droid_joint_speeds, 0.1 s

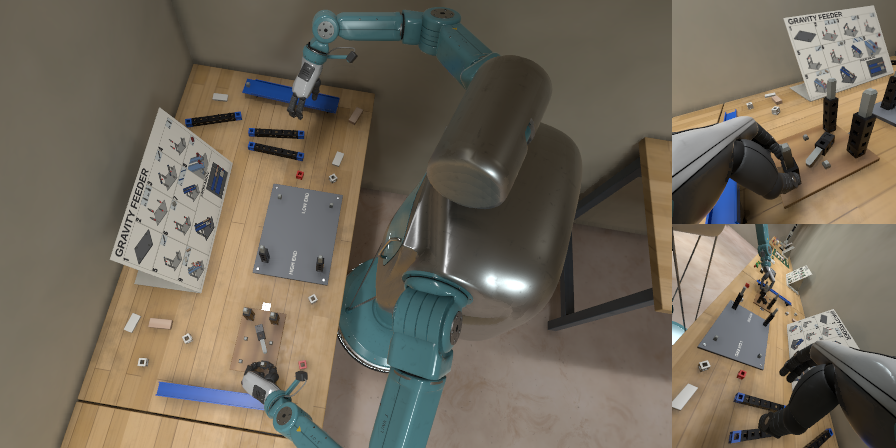R joints 55 53 -56 83 100 -68 -61, 482 -277 220, 0 0 -100, 22 98 0, 60, tips 15 9 125, 21 84 126, 4 84 125. L joints -25 65 -19 93 -35 4 130, 316 397 44, 11 -49 -86, -98 -22 0, 6, tips 15 -32 124, 15 -62 125, 6 -44 67. Torso joints 404. Base. Camera 170 419 1282, 9 -35 -93, -93 -37 5

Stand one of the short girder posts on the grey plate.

[0.00, 0.00, 0.00, 0.00, 0.00, 0.00, 0.00, 0.38, 0.000, 0.000, 0.000, 0.000, 0.000, 0.000, 0.000, 0.000, 0.000, -0.12, 0.08, 0.08, 0.12, 0.04, -0.05, 0.01, 1.00, 0.000, 0.000, 0.000, 0.000, 0.000, 0.000, 0.000, 0.000, 0.000, 0.000, 0.000, 0.000, 0.00]
